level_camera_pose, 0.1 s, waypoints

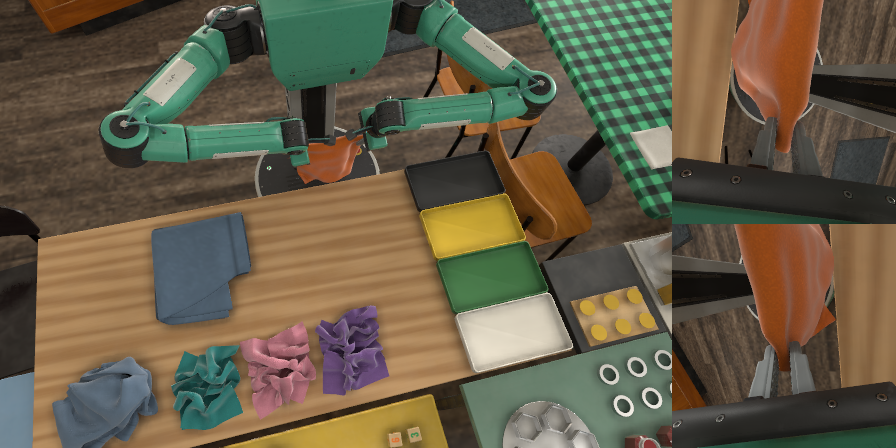R -66 1126 735, 4 92 40, 22 38 -90, 13. L 108 1125 783, -29 90 31, -23 -38 90, 16. Base. Camera 1293, 3 91 41, 100 -3 0
R484781434504592540522538410013 L527781446471590531477462590016 B500500500

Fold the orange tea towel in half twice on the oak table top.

R482788439500581559520558421009 L525788451466580550480442579012
